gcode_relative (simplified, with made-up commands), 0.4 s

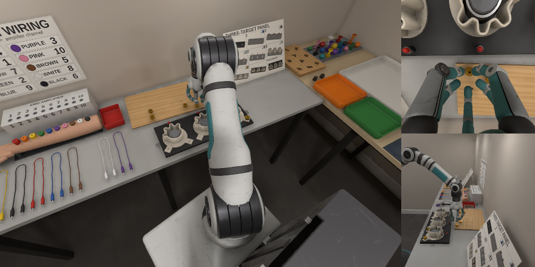R 630 -315 77, 0 0 -100, 92 40 0, 33, tips 0 -24 147, 24 -8 147, 14 20 147, -15 20 146, -23 -7 147. Base. Head -37 54. Camera 2 141 816, 47 -36 -81, -60 -80 0

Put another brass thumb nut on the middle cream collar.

G91 G1 X8.0 Y1.2 Z-3.5 A-0.1 B0.3 C0.6 S33.2
